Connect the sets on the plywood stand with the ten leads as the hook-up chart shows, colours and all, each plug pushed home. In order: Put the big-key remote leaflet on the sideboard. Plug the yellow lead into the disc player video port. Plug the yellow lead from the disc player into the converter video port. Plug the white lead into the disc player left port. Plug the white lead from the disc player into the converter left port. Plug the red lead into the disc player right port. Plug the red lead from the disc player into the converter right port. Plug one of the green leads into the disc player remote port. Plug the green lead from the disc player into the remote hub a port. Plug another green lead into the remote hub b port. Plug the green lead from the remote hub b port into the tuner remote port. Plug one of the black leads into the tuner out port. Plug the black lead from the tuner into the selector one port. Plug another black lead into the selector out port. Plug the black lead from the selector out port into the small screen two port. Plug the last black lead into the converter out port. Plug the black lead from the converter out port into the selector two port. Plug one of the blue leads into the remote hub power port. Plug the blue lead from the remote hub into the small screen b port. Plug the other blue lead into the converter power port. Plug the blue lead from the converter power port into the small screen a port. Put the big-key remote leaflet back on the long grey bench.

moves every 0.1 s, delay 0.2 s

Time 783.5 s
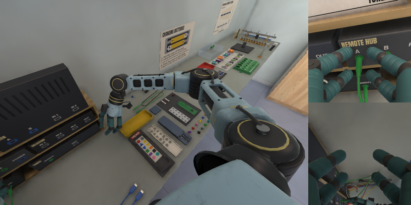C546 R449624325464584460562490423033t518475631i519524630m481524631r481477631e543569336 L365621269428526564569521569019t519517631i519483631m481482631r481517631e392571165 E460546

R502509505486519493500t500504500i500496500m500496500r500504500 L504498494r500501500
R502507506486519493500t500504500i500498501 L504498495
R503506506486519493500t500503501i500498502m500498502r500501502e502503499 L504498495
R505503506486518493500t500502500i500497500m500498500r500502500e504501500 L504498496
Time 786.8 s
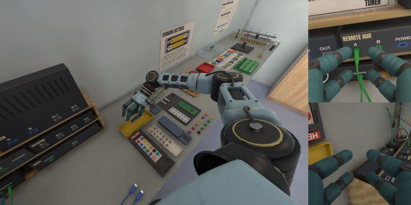C546 R467622340445560442453420462018t518483631i519517631m481517631r481483631e562569333 L372618263434528569574515565019t519518631i519482631m481482631r481518631e394565158 E460546

R513498506491510495500 L503498497500501499500
R518497509487514493500 L504497496501501498500
R521497511485516492500 L505496496
R522497511484516491500 L505496497501502498500
R522498512483516491500 L504496497
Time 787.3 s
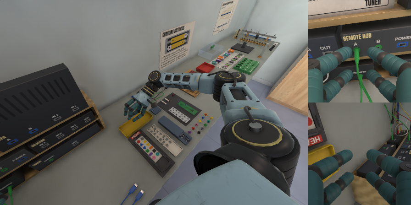C546 R470621342443558442447420473018t518483631i519517631m481517631r481483631e564569333 L372618263434528570575514565019t519518631i519482631m481482631r481518631e395564157 E460546

R522497511483516491500 L503496496501502498500
R522496510483516491500 L503496496
R523495510483515491500 L504496497501502499500
R524496510483515491500 L503496497501502499500
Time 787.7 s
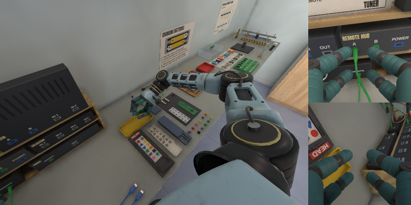C546 R476621346438554443436423498018t518483631i519517631m481517631r481483631e569568331 L373617262436529571576512564019t519518631i519482631m481482631r481518631e395562156 E460546

R524496511483515492500 L503497497
R523497511483515492500 L503497497501501498500
R523496512483515492500 L503497497501501498500
R524496512483515492500 L502496497501502498500
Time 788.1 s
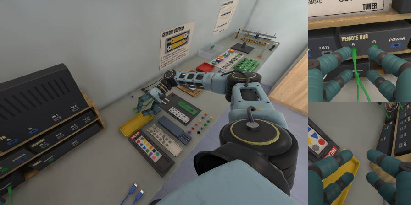C546 R483619350433549444430432523018t518483631i519517631m481517631r481483631e573567329 L374615261438529573578511562019t519518631i519482631m481482631r481518631e396561155 E460546

R524495512483515492500 L502496497
R524495512482515492500 L502496497501502498500
R524494511482515492500 L503496497
R524494511482514492500 L503496497501502498500
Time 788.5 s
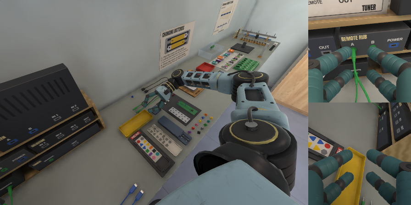C546 R490618355428545447431445547018t518483631i519517631m481517631r481483631e577565328 L375615260440530574579508561019t519518631i519482631m481482631r481518631e396559153 E460546

R525494511482514492500 L503496498
R525493511482514492500 L502496498501502498500
R524493511482514492500 L502495498
R523492512481514492500 L502495498
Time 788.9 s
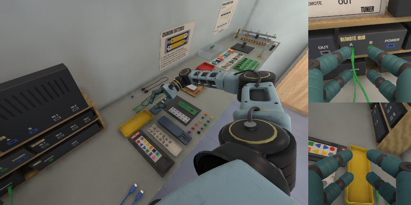C546 R498617360424542450436463567018t518483631i519517631m481517631r481483631e580564326 L376613260442530575580506560019t519518631i519482631m481482631r481518631e397557152 E460546

R523491511481514493500 L503496499501502498500
R523490510482513493500 L503496499
R521491508484511494500
R517493505488509495500 L502497498500501499500
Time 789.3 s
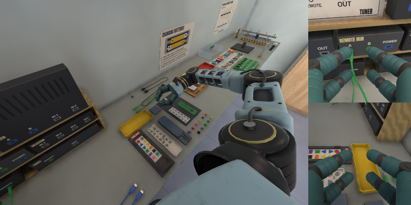C546 R506614365420539455447486583018t518483631i519517631m481517631r481483631e583562324 L377612260444531577581504558019t519518631i519482631m481482631r481518631e398556151 E460546

R510495503492506497500 L501498499
R505498501
R502499500
L500500499
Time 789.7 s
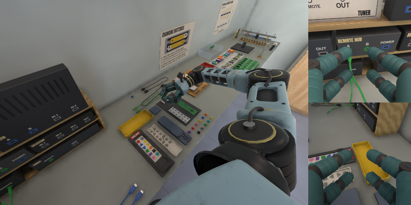C546 R511613367417537457454500589018t518483631i519517631m481517631r481483631e585561323 L377611260445531577582503557019t519518631i519482631m481482631r481518631e398555151 E460546

hold
hold
B502497505
B506490518
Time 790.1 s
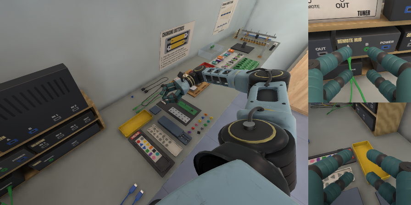C546 R512613367417537458455501589018t518483631i519517631m481517631r481483631e585561323 L377611260445531577582503557019t519518631i519482631m481482631r481518631e398555150 E460546

B512481535
B518472549
B522467558
B523467560
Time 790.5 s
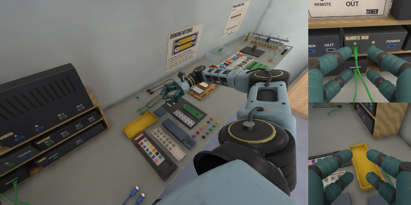C546 R512612368417537458455501589018t518483631i519517631m481517631r481483631e587561321 L377611260445531577582503557019t519518631i519482631m481482631r481518631e396555153 E460546

B521470554
L499500497501500500500 B516477542
B509486526
hold
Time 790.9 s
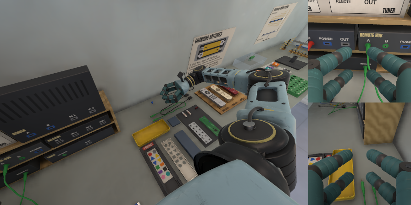C546 R511613367417537458455502589018t518483631i519517631m481517631r481483631e585561319 L377611259445532577582503557019t519518631i519482631m481482631r481518631e396555150 E460546

hold
hold
hold
hold
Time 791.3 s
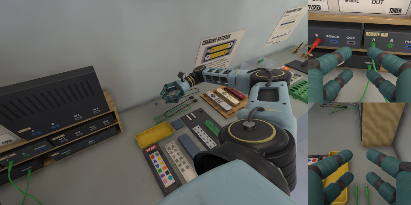C546 R512612367417537458455501589018t518483631i519517631m481517631r481483631e585560323 L377611259445531578582503557019t519518631i519482631m481482631r481518631e398554151 E460546

hold
hold
hold
L500500498
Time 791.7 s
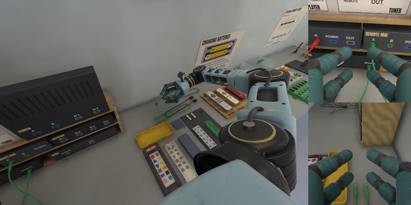C546 R512613367417537458455501589018t518483631i519517631m481517631r481483631e585561322 L377611260445531577582503557019t519518631i519482631m481482631r481518631e398555150 E460546

hold
hold
hold
hold
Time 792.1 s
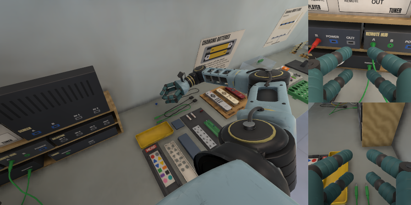C546 R512613367417537458455501589018t518483631i519517631m481517631r481483631e585561323 L377611260445531578582503557019t519518631i519482631m481482631r481518631e398555151 E460546

hold
R500503499e500504500 L500503499e500504500
R500510499e499511500 L500511499e500511500
R500520499e499520501 L500520499e499520501
R500528499e498526501 L500528499e499527502
R500532499e498529501 L500532499e499530502
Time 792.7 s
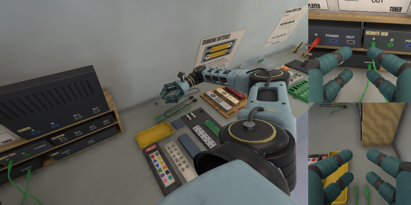C546 R512613367417537458455501589018t518483631i519517631m481517631r481483631e585561323 L377611260445531578582503557019t519518631i519482631m481482631r481518631e398555151 E460546

R500530499e499529501 L500530499e499529501
R500528499e499528500 L501528499e500528501
R500525499e500527500 L501526499e500527500
R500521499e501525499 L501522499e501525499
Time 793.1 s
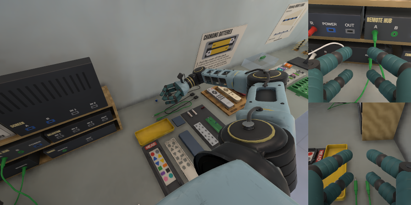C546 R512615367417537458455501589018t518483631i519517631m481517631r481483631e584561323 L377613260445531577582503557019t519518631i519482631m481482631r481518631e398556151 E460546

R500514499e502519499 L500515499e501519498
L500507499
hold
hold
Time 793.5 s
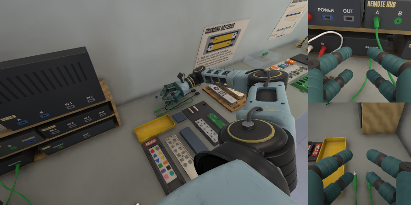C546 R512614367417537458455501589018t518483631i519517631m481517631r481483631e585561323 L377612260445531578582503557019t519518631i519482631m481482631r481518631e398555151 E460546

hold
R499505500500499500500
R497511502
R492518503500498501500e486518508
